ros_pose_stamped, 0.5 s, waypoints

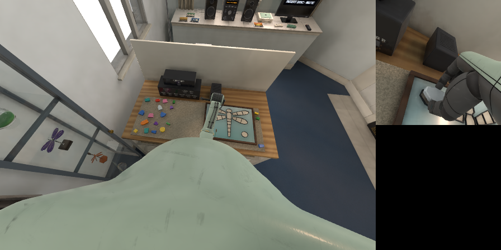R 725 -131 61, -1 1 -100, 95 -32 -1, 16, tips 20 32 148, 20 79 149, 8 54 75, -14 51 68. Camera 94 6 886, 47 6 -88, 12 -99 0
pose: {position: {x: 0.7250, y: -0.1309, z: 0.0605}, orientation: {x: -0.814, y: -0.581, z: -0.001, w: 0.006}}
gripper: {position: 0.0156}
thumb: {thumb_x: 0.0197, thumb_y: 0.0322, thumb_z: 0.1482}
index: {index_x: 0.0203, index_y: 0.0794, index_z: 0.1494}
middle: {middle_x: 0.0081, middle_y: 0.0544, middle_z: 0.0754}
ring: {ring_x: -0.0136, ring_y: 0.0513, ring_z: 0.0676}

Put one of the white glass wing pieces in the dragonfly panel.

pose: {position: {x: 0.7259, y: -0.1337, z: 0.0567}, orientation: {x: -0.815, y: -0.579, z: 0.001, w: 0.001}}
gripper: {position: 0.0003}
thumb: {thumb_x: 0.0206, thumb_y: 0.0407, thumb_z: 0.1464}
index: {index_x: 0.0214, index_y: 0.0715, index_z: 0.1475}
middle: {middle_x: 0.0081, middle_y: 0.0535, middle_z: 0.0760}
ring: {ring_x: -0.0135, ring_y: 0.0505, ring_z: 0.0681}
